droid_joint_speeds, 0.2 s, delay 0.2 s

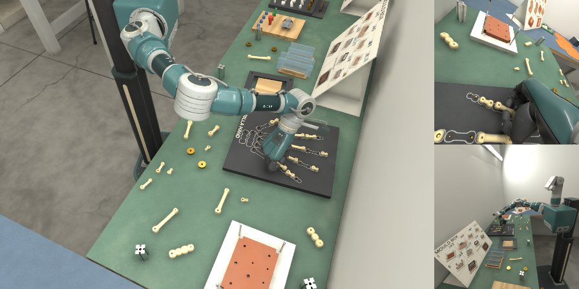R joints 102 50 -121 82 83 -98 160, 541 -388 26, 13 -1 -99, -62 -78 -7, 0, tips 17 35 106, 19 54 108, 7 44 67, -10 41 59, -22 41 53. Torso joints 655. Base. Camera 439 -959 877, -10 59 -80, 99 16 -1

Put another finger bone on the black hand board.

[-0.04, 0.01, -0.01, 0.04, -0.05, 0.05, 0.07, 1.00, 0.008, 0.003, 0.003, 0.000, 0.000, 0.000, 0.000, 0.000, 0.000, 0.000, 0.000, 0.000, 0.000, 0.000, 0.000, 0.000, 0.000, 0.000, 0.00]
